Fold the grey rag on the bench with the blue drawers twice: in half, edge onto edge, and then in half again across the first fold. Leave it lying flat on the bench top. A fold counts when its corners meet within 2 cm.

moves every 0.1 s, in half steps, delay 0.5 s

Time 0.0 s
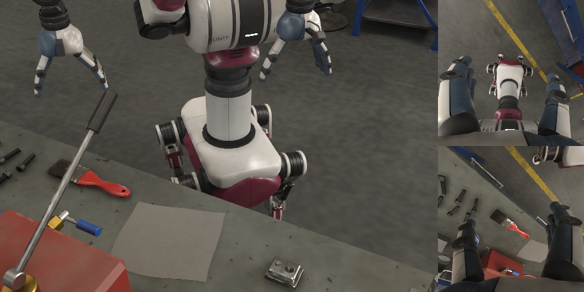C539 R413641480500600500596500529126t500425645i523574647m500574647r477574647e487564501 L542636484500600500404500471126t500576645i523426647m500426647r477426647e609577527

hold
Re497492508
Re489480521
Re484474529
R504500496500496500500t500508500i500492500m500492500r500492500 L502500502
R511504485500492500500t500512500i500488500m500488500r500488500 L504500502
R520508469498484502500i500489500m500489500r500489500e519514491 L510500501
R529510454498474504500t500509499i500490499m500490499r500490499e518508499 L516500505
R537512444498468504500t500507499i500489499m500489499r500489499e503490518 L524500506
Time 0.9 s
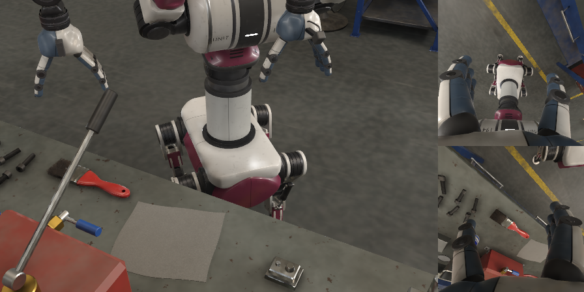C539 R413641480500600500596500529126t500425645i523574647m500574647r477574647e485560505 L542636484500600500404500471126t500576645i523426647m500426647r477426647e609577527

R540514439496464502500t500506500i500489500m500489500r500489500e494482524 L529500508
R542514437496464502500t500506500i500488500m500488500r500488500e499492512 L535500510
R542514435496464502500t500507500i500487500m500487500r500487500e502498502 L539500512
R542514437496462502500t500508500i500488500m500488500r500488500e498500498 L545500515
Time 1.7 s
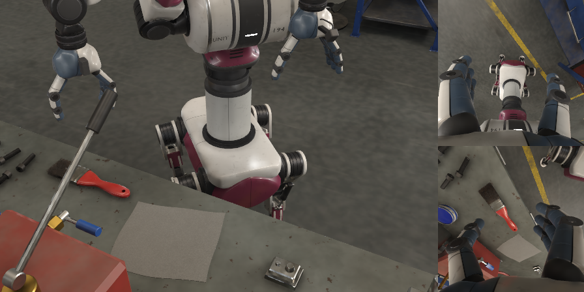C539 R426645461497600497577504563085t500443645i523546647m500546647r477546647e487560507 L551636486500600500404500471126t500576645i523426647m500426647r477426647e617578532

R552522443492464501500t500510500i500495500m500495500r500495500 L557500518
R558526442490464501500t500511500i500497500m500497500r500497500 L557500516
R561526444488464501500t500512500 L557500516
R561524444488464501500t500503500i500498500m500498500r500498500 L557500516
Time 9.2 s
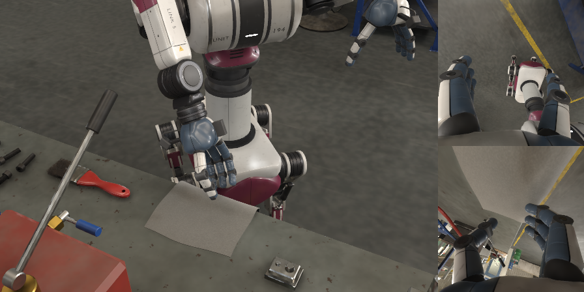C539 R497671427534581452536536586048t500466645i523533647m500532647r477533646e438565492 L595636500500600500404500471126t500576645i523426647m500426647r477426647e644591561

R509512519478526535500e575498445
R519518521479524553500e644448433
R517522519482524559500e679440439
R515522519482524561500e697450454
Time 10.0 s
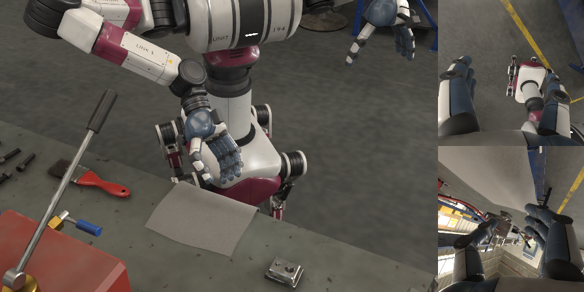C539 R498672435520559422564552556048t500466645i523532647m500532647r477532647e426590476 L594636500500600500404500471126t500576645i523426647m500426647r477426647e644591561

R515530515483520555500e668536530
R511546509488516539500e642542535
R506558504493510522500e596552522
R500556498497504510500e546550503
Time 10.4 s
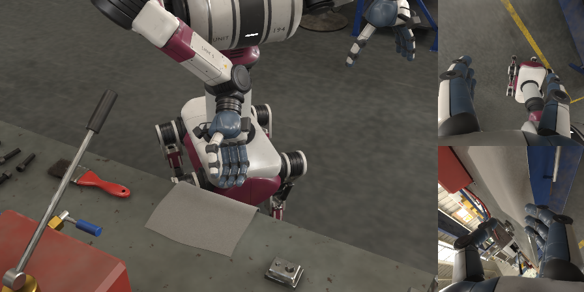C539 R500676439481548415541583538048t500466645i523532647m500532647r477532647e466589472 L595636500500600500404500471126t500576645i523426647m500426647r477426647e644591560

R498542494
R493522486
R491506483
R489500479
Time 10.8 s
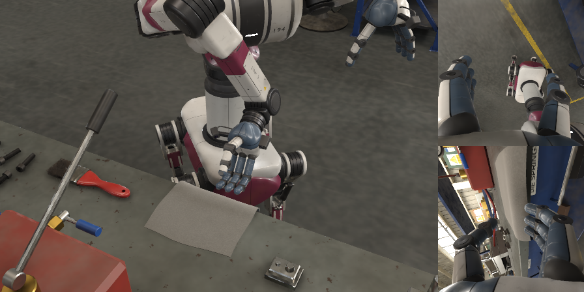C539 R502683442457528414515596525048t500466645i523532647m500532647r477532647e494598477 L595636500500600500404500471126t500576645i523426647m500426647r477426647e644591560

R491498479
R493496482
R493490488
R496482496
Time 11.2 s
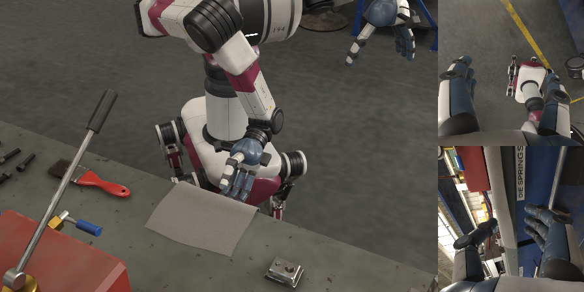C539 R501691440455526415512596523048t500466645i523532647m500532647r477532647e496603477 L595636500500600500404500471126t500576645i523426647m500426647r477426647e645591560

R500478502
R502480504e490484501
R502484502
hold
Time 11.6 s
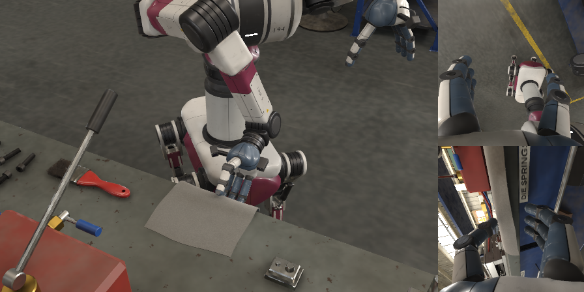C539 R499690436455527415512596523048t500466645i523532647m500532647r477532647e493602476 L595636500500600500404500471126t500576645i523426647m500426647r477426647e645591560

R500496500
hold
hold
hold
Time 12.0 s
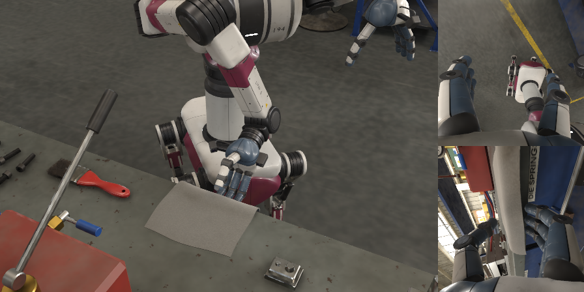C539 R499686436455527415512596524048t500466645i523532647m500532647r477532647e492599476 L595636500500600500404500471126t500576645i523426647m500426647r477426647e644591560

Rt500518500i500489501m500488501r500489501
Rt500518501i500491502m500488500r500491502
Rt500518501i500491502m500487500r500491502
Rt500514499i500489500m500486498r500489500
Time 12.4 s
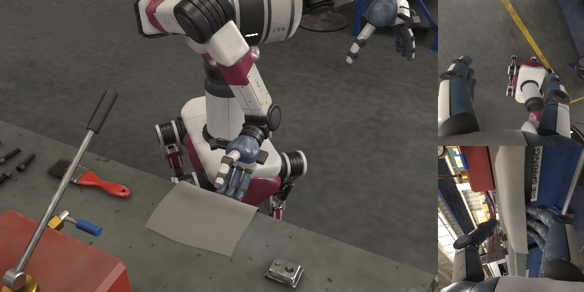C539 R499685436455527415512596524048t500466645i523532647m500532647r477532647e492598477 L595636500500600500404500471126t500576645i523426647m500426647r477426647e645592560

Rt500510499i500487499m500486498r500487499
Ri500487498m500486497r500487498
Rt500503500i500491499r500491499
Ri500495499
hold
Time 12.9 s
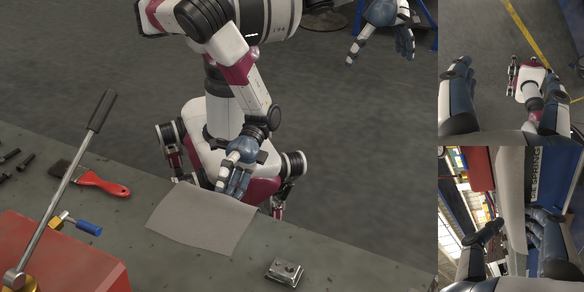C539 R499685436455527415512596524020t500482646i523523649m500520647r477523648e492598477 L595636500500600500404500471126t500576645i523426647m500426647r477426647e645592560

hold
hold
hold
R500498500512500493500
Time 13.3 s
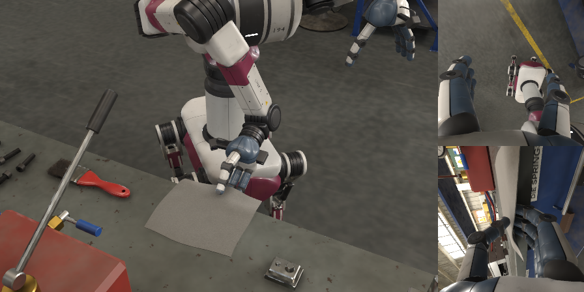C539 R499685436455527415512596524001t500489645i523511647m500508645r477511647e492598477 L595636500500600500404500471126t500576645i523426647m500426647r477426647e645592560

R498494500527500486500
R498490498541500479500
R498488496551500475500e389448491
R498488496554500471500e373456492
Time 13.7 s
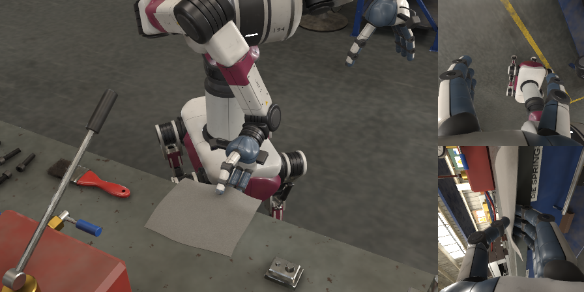C539 R499685436455527415512596524001t500489645i523509647m500508645r477509647e492598477 L595636500500600500404500471126t500576645i523426647m500426647r477426647e645592560

R496488494556500470500e371474494
R498488492556500470500
R497486490554500469500
R495488490554500469500
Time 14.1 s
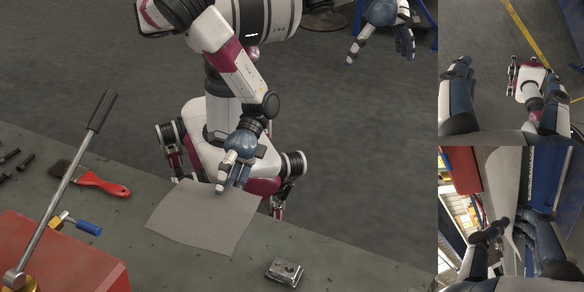C539 R499684436460554426525584548001t500489645i523509647m500507645r477508647e475588475 L595636500500600500404500471126t500576645i523426647m500426647r477426647e645591560

R493490488556500470500e409538492
R489486481556500470500e423550489
R486480473554498471500e439556488
R482476465547498475500e465552486
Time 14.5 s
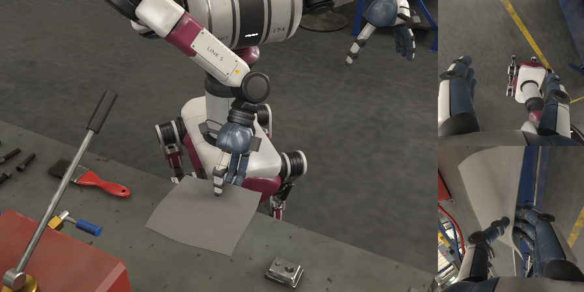C539 R499682435476586455540551576001t500489646i523509647m500507645r477508647e450584474 L594636500500600500404500471126t500576645i523426647m500426647r477426647e645592560

R477480457539500480500e487546485
R475486447e503532486
R472492444
R472494444492500504500
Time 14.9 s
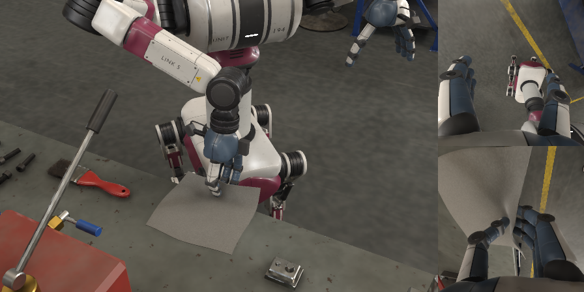C539 R497678432497600494546507588001t500489645i523509647m500507645r477508647e434594472 L595636500500600500404500471126t500576645i523426647m500426647r477426647e645592560

R472498444486500507500
R475510449477500513500
R479522455469500518500
R484522465469500516500
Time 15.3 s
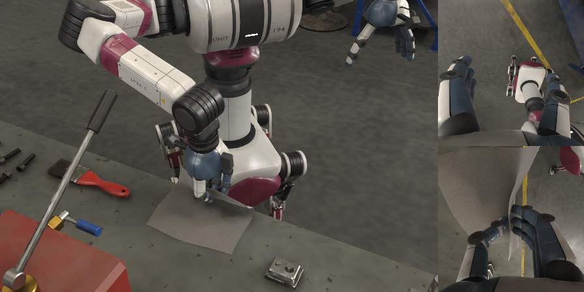C539 R493675423507599512546487588001t500489645i523509647m500507645r477508647e432600470 L595636500500600500404500471126t500576645i523426647m500426647r477426647e645592560

R488518473473500514500
R491514483479500511500
R495510490486498507500
R498504494
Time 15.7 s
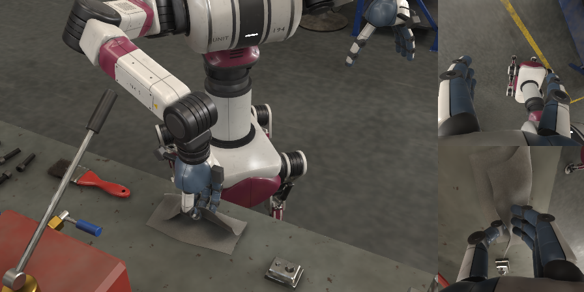C539 R486677410498600497546504588001t500489646i523509647m500507645r477508647e435600469 L595636500500600500404500471126t500576645i523426647m500426647r477426647e645592560

R498502498498500500500
hold
hold
hold
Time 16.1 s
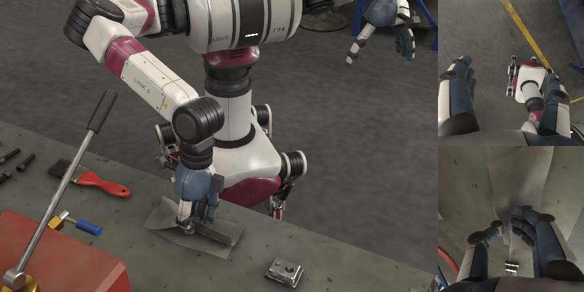C539 R484680406491598482546520587001t500488646i523508646m500507645r477508647e436599470 L595636500500600500404500471126t500576645i523426647m500426647r477426647e645592560

hold
hold
hold
R498500496t500495499i500508501m500509502r500507500
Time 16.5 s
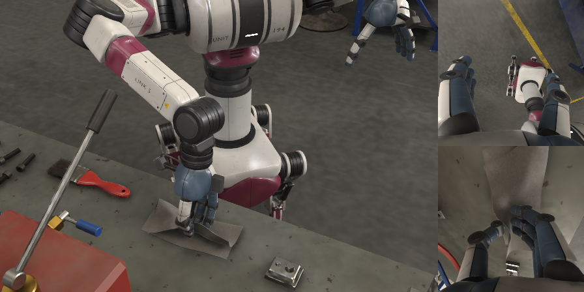C539 R484680406490598481545522587001t500488646i523508646m500507645r477508647e436598470 L595636500500600500404500471126t500576645i523426647m500426647r477426647e645592560

R498500494t500484499i500519501m500520502r500515500
R498500494t500480498i500525499m500524501r500518499
R498500494t500486499i500515499m500515500
R496498494t500493500i500506500m500506500r500507500
R496496494
R496486492i500498500m500499500
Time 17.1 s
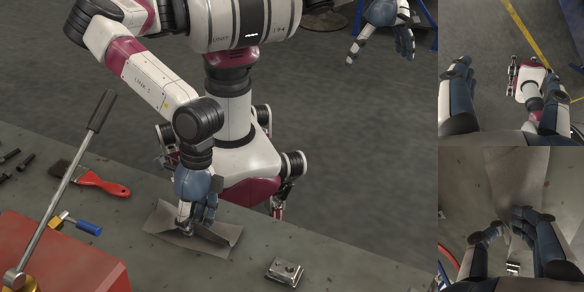C539 R484680405490598481545522587005t500487645i523511647m500510646r477511647e436598470 L595636500500600500404500471126t500576645i523426647m500426647r477426647e645592560

R498474494
R501460512i500499500e491484509
R504452532502500500500e481476515
R504460536
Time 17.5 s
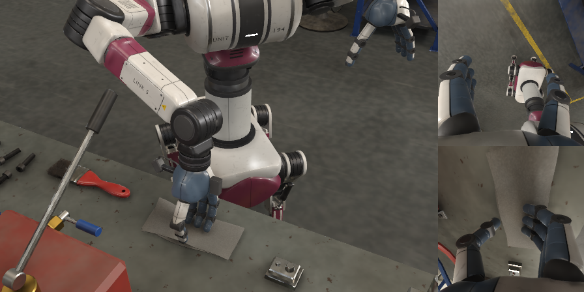C539 R483680404490598481545521587039t500471645i523528647m500528647r477527647e436599470 L595636500500600500404500471126t500576645i523426647m500426647r477426647e645592560

R504476528504500500500
R503490514
hold
hold
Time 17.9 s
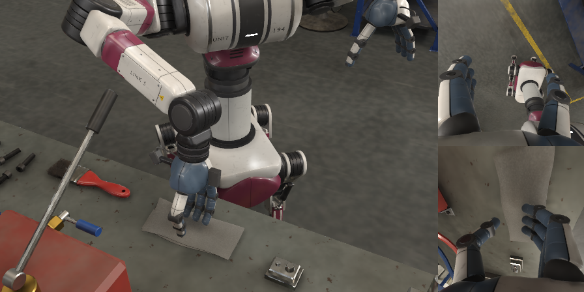C539 R483673405491598481545521587039t500471645i523527646m500527647r477527647e435597471 L595636500500600500404500471126t500576645i523426647m500426647r477426647e645591560

hold
R502502500
R502514498506498496500
R500528496514496493500
